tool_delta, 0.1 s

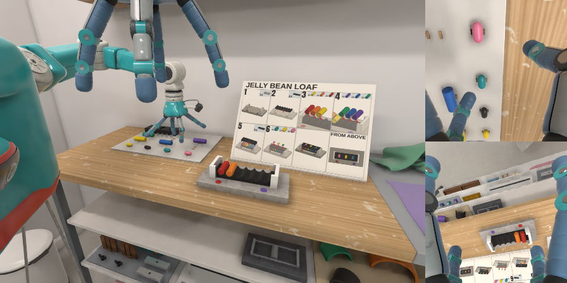R -62 21 239, 0 100 0, -15 0 99, 126, tips 0 -73 123, 72 0 123, 0 72 123, -72 0 123. L -128 255 711, 0 100 0, 43 0 -90, 73, tips 0 43 123, 103 0 101, 0 -43 123, -104 0 100. Base. Camera 348, 0 37 93, 100 1 0

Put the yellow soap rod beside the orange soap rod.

R500500500500500500500 L482458501500499483499t500500500i500500500m500500500r498500498 B500500500
